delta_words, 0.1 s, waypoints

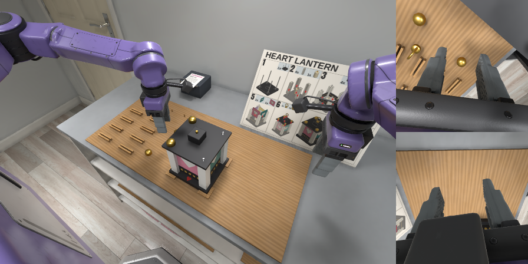R 272 389 264, 0 100 0, -39 0 -92, 56. L -131 423 443, 0 100 0, -11 0 -99, 42. Base. Camera 580, -4 73 69, 100 5 0

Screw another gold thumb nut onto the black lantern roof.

R left 1 near 1 tipaway 0 L left 70 down 80 ccw 57 B500500500
